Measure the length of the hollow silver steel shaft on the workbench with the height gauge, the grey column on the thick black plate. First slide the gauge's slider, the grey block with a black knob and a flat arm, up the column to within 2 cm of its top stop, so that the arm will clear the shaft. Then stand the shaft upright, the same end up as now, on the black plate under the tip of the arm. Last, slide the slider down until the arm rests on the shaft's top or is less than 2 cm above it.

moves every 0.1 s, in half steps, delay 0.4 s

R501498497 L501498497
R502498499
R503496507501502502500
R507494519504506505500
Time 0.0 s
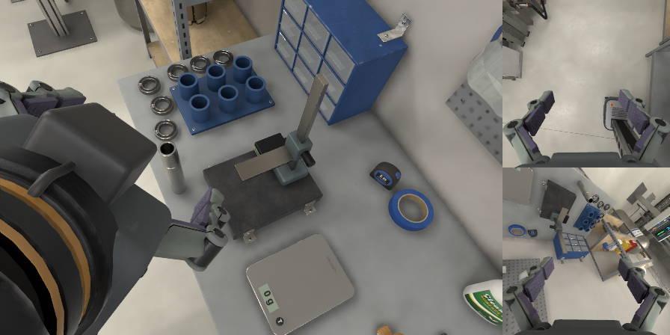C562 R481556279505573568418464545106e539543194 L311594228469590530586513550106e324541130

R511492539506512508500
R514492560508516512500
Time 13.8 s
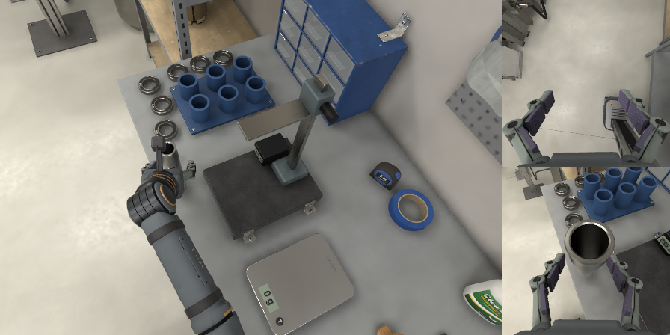C562 R462679340497571571600500504075e504647230 L311594228469590530586513550106e324541130

R501498497500500500460
R501498497500500500460
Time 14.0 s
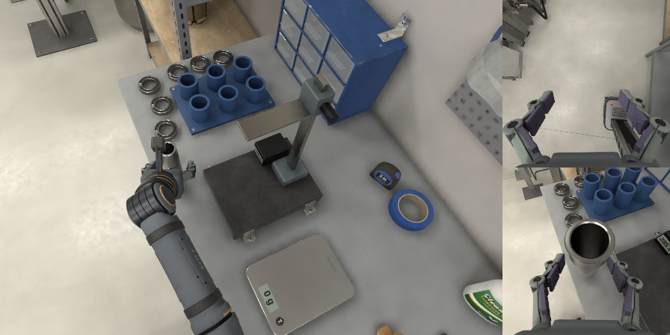C562 R462679340498571571600500503075e503647230 L311594228469590530586513550106e324541130

R499498498501500502490
R499498498501500502490
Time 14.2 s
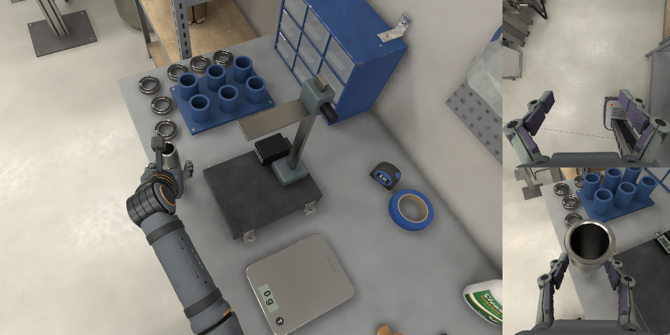C562 R462679340498571571600500503056e504647230 L311594228469590530586513550106e324541130

R499498498500500500490
hold
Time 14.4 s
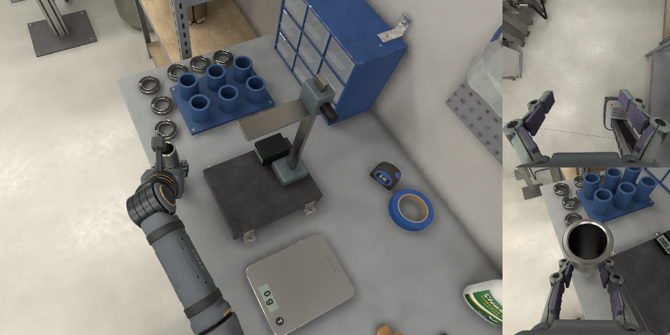C562 R462679340498571571600500503039e504647230 L311594228469590530586513550106e325541130

hold
hold
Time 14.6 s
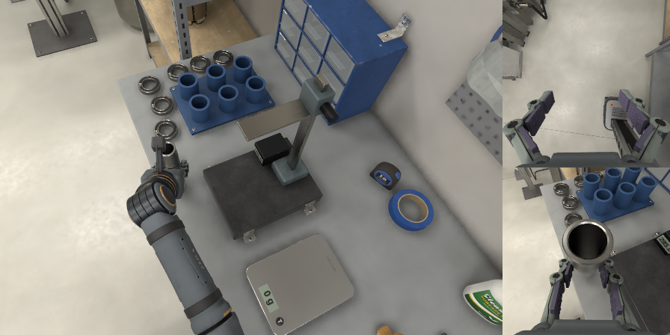C562 R462679340498571571600500503039e504647230 L311594228469590530586513550106e325541130

hold
hold
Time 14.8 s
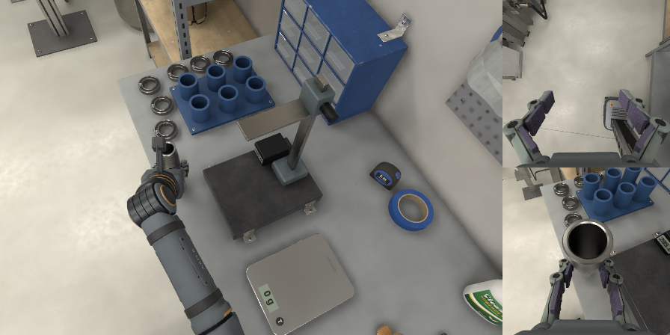C562 R462679340498571571600500503039e504647230 L311594228469590530586513550106e324541130

R504482498501502502500
R508466498501506502500
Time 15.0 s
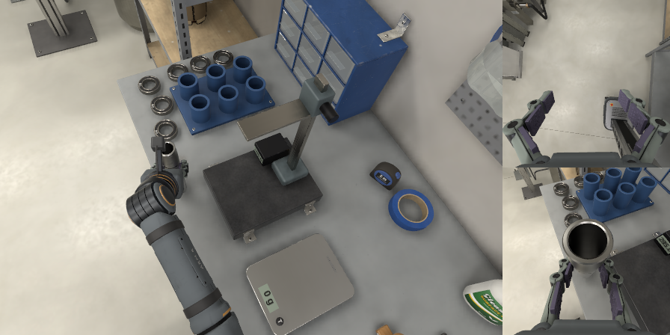C562 R462679340498571571600499503039e503647230 L311594228469590530586513550106e324541130

R523440496501512502500
R534420493502520499500
R543422487502522499500
R543440487504520498500
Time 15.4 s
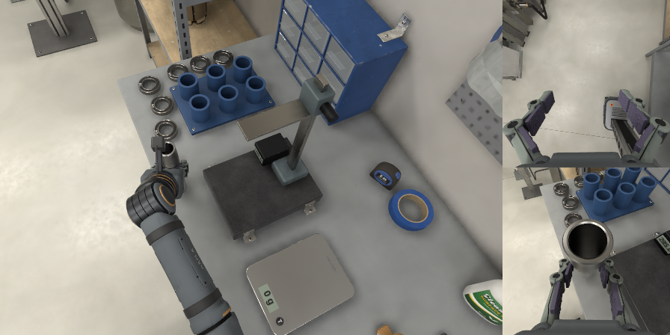C562 R462679340498571570600500503039e503647230 L311594228469590530586513550106e324541130

R529462491504514500500
hold
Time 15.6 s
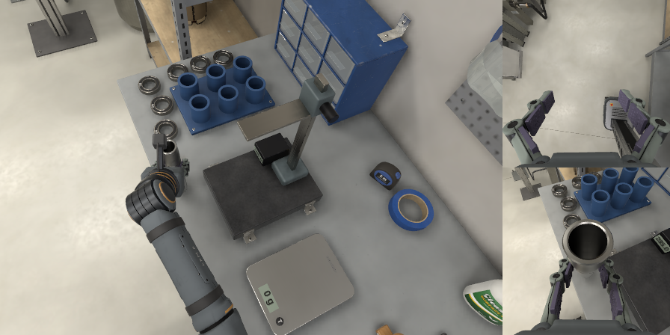C562 R464676341500572570600500500039e505646231 L311594229469590530586513550106e325541130

hold
hold
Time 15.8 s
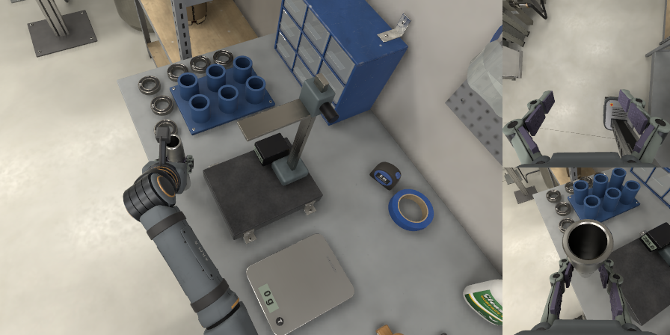C562 R467670340504572569600500494039e509644233 L311594229469590530586513550106e324541130

hold
hold
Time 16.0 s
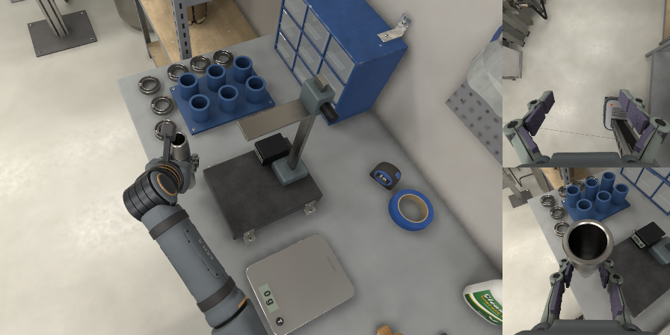C562 R470667339508571570599500489039e512642234 L311594228469590530586513550106e324541130

hold
hold
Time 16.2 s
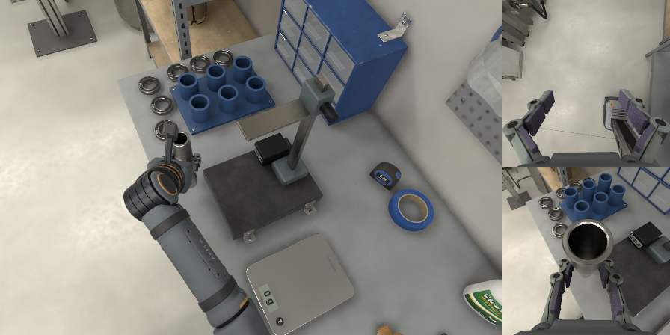C562 R471666339509571570599500487039e512642234 L311594229469590530586513550106e325541130

R500490496
hold
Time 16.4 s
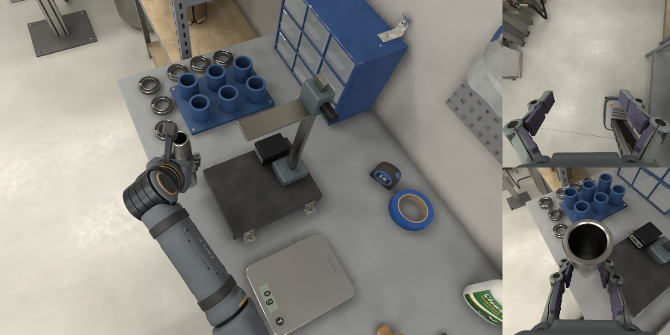C562 R471666339509571570599500487039e512642234 L311594229469590530586513550106e324541130

hold
R518484492502508499500
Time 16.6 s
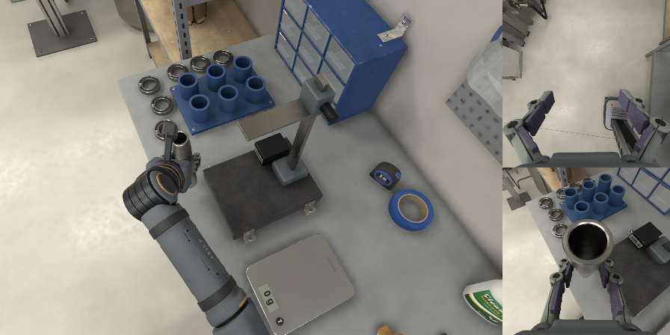C562 R471666339509571570599500487039e512642234 L311594229469590530586513550106e324541130

R542478490502516499500
R575474486500530500500
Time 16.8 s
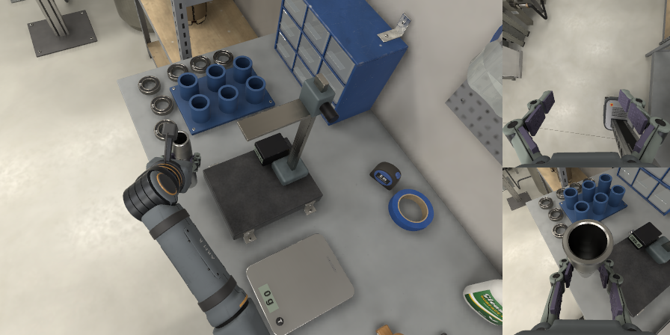C562 R471666339509571570599500487039e512642234 L311594229469590530586513550106e324541130

R599476486500538500500
R612488486500544500500
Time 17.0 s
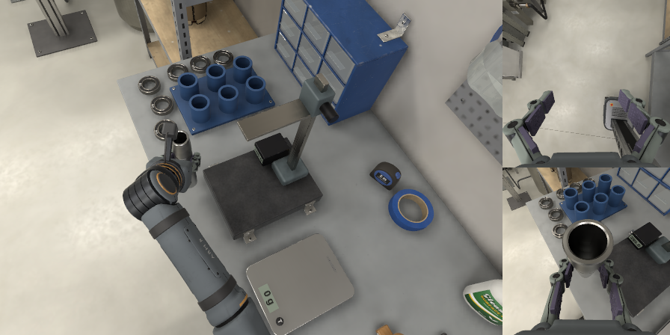C562 R471666339509571570599500487039e512642234 L311594229469590530586513550106e324541130

R612500486501542497500
R600508487501538497500
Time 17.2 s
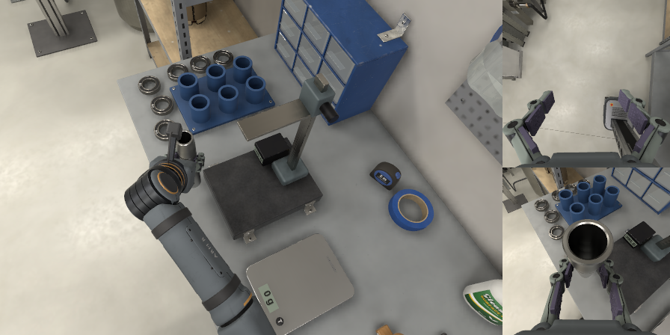C562 R474664339512571570598500482039e514640234 L311594229469590530586513550106e324541130

R585510490501532497500
R568512491502526499500
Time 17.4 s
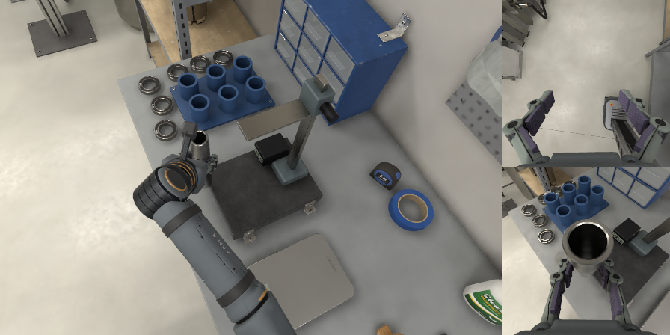C562 R483663338520571567596501471039e520635235 L311594229469590530586513550106e324541130

R553512491502520499500
R535514490500514500500
